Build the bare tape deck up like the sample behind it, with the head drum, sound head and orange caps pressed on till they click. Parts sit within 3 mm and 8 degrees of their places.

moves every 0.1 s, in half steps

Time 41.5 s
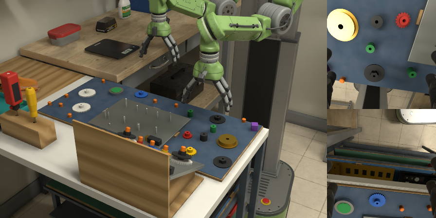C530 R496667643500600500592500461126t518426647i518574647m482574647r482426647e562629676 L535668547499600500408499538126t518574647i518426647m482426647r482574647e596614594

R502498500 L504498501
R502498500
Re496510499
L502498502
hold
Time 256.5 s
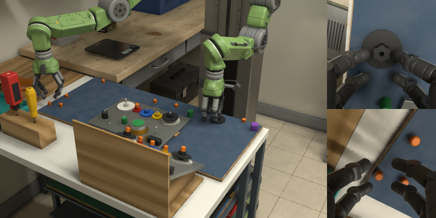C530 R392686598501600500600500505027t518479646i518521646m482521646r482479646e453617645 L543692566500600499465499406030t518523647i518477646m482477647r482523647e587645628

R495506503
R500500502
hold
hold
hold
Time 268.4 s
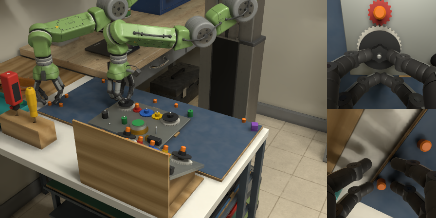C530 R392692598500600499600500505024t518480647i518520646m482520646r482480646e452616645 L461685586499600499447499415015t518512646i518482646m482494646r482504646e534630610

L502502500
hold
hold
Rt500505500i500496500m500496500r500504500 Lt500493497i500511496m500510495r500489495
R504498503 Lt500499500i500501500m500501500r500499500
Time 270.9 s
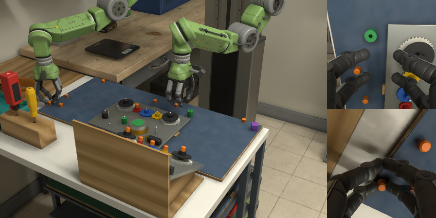C530 R392692598500600499600500505000t518497646i518508647m482512646r482488646e452616645 L517680571498600499447498415030t518523646i518477646m482477646r482523647e575639618

L557528487500500498500
L546526491
L531520495500500498500
L521512497
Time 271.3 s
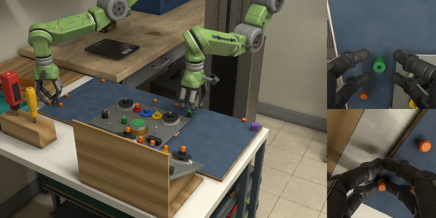C530 R392692598500600499600500505000t518497646i518508647m482512646r482488646e452616645 L527686569499600500447499415030t518523646i518477646m482477646r482523647e581641621

hold
L504500501
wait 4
L502500502
hold
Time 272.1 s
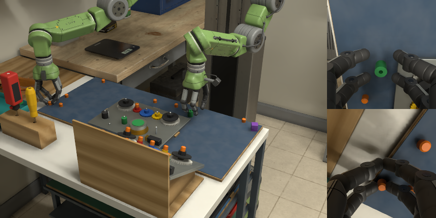C530 R392692598500600499600500505000t518497646i518508647m482512646r482488646e452616645 L528686569499600500447499415030t518523646i518477646m482477646r482523647e581642622

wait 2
Rt500508496i500487494m500487495r500513495 L502502500t500499500i500501500m500501500r500498500
Rt500498498i500497497m500495497r500505497 L502504500t500495499i500507499m500507499r500492498
Rt500487500i500508500m500504500r500496500 L502508500t500499500i500501500m500501500r500498500
Rt500484500i500512500m500507500r500492500 L502510502t500496499i500506498m500506498r500493498
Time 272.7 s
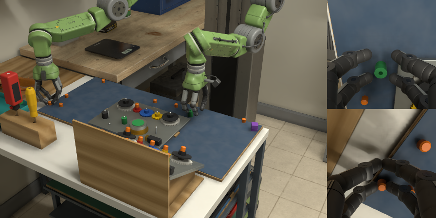C530 R392692598500600499600500505000t518493646i518508645m482514646r482487646e452616645 L528688568499600500447499415024t518520646i518480646m482481646r482518646e581642622

R504498501i500512501m500508501r500492501 L502510502t500502501i500498501m500498501r500503501
R504500501500502500500m500505501 L500508500
R504502501m500502500r500498500 L500510500
L502510502
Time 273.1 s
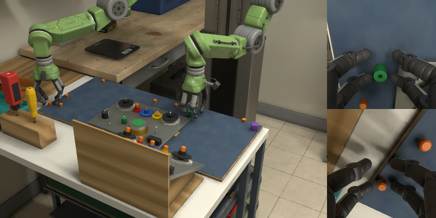C530 R392692598500600500600500504023t518480646i518519646m482520647r482480647e452616645 L527689568499600500447499415026t518521647i518479647m482480647r482520646e581643622

R504500501 L502508502m500499500
L502504500
L502502500
hold
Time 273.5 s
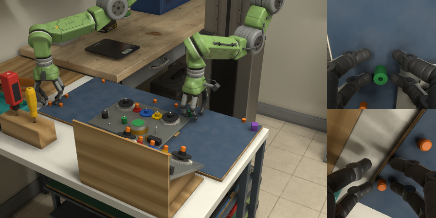C530 R392692598500600500600500504024t518480646i518519646m482520646r482480646e452615645 L527691569499600500447499415027t518521647i518479647m482479647r482521647e581643622

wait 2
Rt500504500i500496500m500496500r500504500 Lt500494500i500505500m500505500r500495500
L504500503
Rt500504500r500504500 Lt500494500i500506500m500505500r500495500
R504498503t500504500i500496500m500496500r500499500 Lt500494500i500506500m500505500r500495500
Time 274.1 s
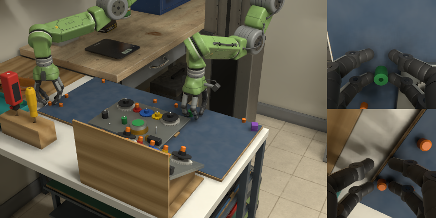C530 R392692598500600500600500504017t518484646i518516646m482517646r482481647e452615645 L527691569499600500447499415017t518516647i518483647m482483647r482517647e582643622

Rt500504500i500496500m500496500r500499500 Lt500494500i500506500m500505500r500495500
R504498501t500504500i500496500m500496500 Lt500494500i500506500m500501500r500499500
Rt500504500i500496500m500496500 Lt500494499i500506499m500500499
Rt500504500i500495500m500496500 Lt500494500i500506500r500500499
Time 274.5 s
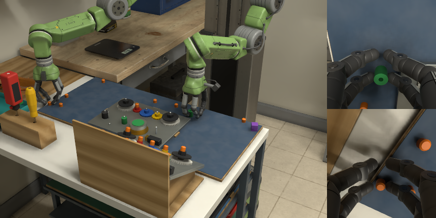C530 R392692598500600500600500504008t518489646i518512646m482512646r482480647e452615645 L528691569499600500447499415003t518508647i518490647m482483647r482516647e582643622

Rt500504500i500496500m500496500 Li500505500
Rt500504500i500495500m500496500 Lt500499500i500502500m500501500r500498499
Rt500504500i500495500m500496500 Lt500497498i500505497m500507498r500493498
Rt500504500i500495500m500495500 Lt500494496i500510495m500512496r500487496
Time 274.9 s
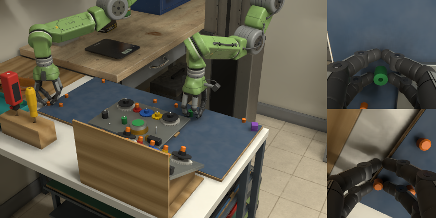C530 R392692598500600500600500504000t518493646i518508647m482508647r482480647e452615645 L528691569499600500447499415000t518506647i518492647m482483647r482516647e582643622

Rt500501500i500498499m500498499r500503499 Lt500491495i500514493m500516494r500484494
Rt500503498i500493497m500494497r500509498 Li500514493r500484494
Rt500507496i500488493m500489494r500514495
Rt500509495i500486493m500486493r500516494 Lr500485494
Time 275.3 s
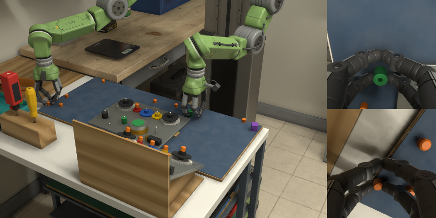C530 R392692598500600500600500504000t518495646i518507646m482507646r482482646e452615645 L527691569499600500447499415000t518505646i518494646m482484647r482514646e582643622

hold
Rt500508496m500487494
hold
hold
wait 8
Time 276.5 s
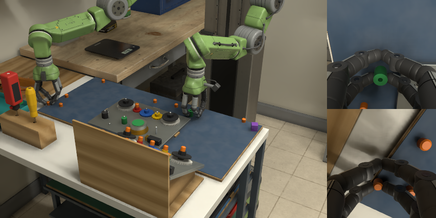C530 R392692598500600500600500504000t518495646i518506646m482506646r482482646e452616645 L527691569499600500447499415000t518505646i518494646m482484647r482514646e582643622

L504488501
L504474503
L502454502
L496440497
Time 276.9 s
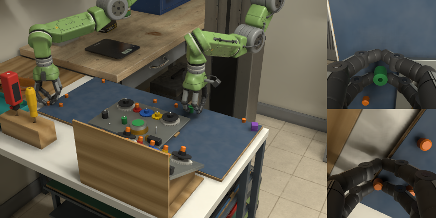C530 R392692598500600500600500504000t518495646i518506646m482506646r482482646e452615645 L528686569499600499447499415000t518505646i518494646m482484647r482514646e581641622

L481446481
L466460460
L455476444
L447488439
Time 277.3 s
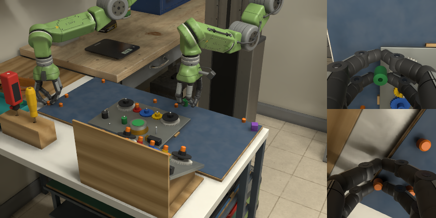C530 R392692598500600499600500504000t518495646i518506646m482506646r482482646e452615645 L521677561500600500447500415000t518505646i518494646m482484647r482514646e573636614

L445494438
L443496440
L443496440
L445496438
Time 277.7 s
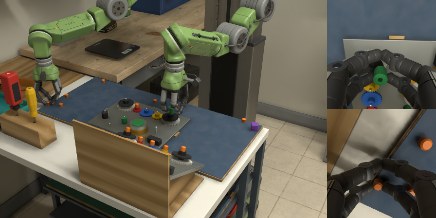C530 R392692597500600500600500504000t518495646i518506646m482507646r482482646e452616645 L508676547500600500447501415000t518505646i518494646m482484647r482514646e560633601

L449502443
L453510452
L467516466
L483516481
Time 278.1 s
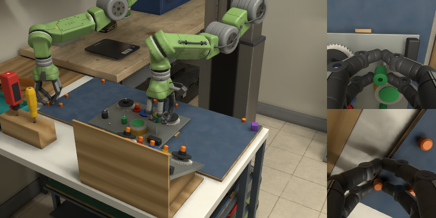C530 R392692597500600500600500504000t518495646i518506646m482507646r482482646e452616645 L498678536500600500447501415000t518505646i518494646m482484647r482514646e551629591

L495510493
hold
hold
hold
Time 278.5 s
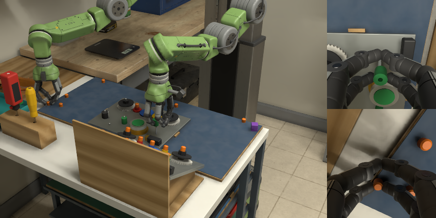C530 R392692598500600499600500504000t518495646i518506646m482507646r482482646e452616645 L497680535500600500447500415000t518505646i518494646m482484647r482514646e550629590

hold
L502502502
L504504503
hold
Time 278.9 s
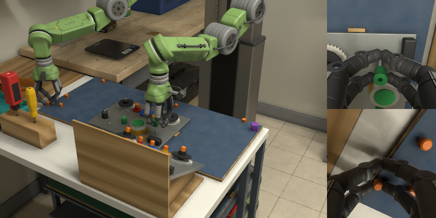C530 R392692597500600500600500504000t518495646i518506646m482507646r482482646e452616645 L496680536499600500447499415000t518505646i518494646m482484647r482514646e551629591

L506502501
L506502501
L504502503
L504500503
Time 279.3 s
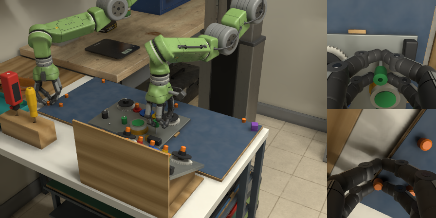C530 R392692598500600500600500504000t518495646i518506646m482507646r482482646e452616645 L497681536499600500447499415000t518505646i518494646m482484647r482514646e551630591

hold
hold
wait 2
L502500498
hold
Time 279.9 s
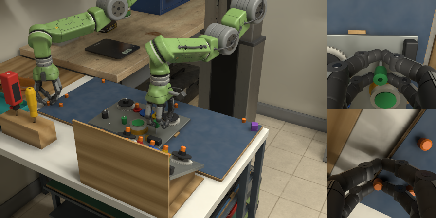C530 R392692598500600500600500504000t518495646i518506646m482507646r482482646e452616645 L497681536499600500447499415000t518505646i518494646m482484647r482514646e551630591

L502500500
L502502500
L502502502
L502504502
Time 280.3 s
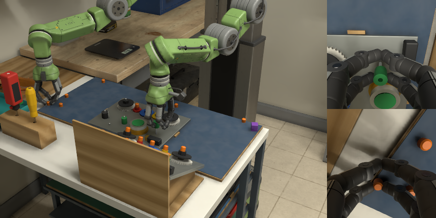C530 R392692598500600499600500504000t518495646i518506646m482507646r482482646e452616645 L497682536499600499447499415000t518505646i518494646m482484646r482514646e551630591

L502510502
L502498500m500515494
hold
L502500500
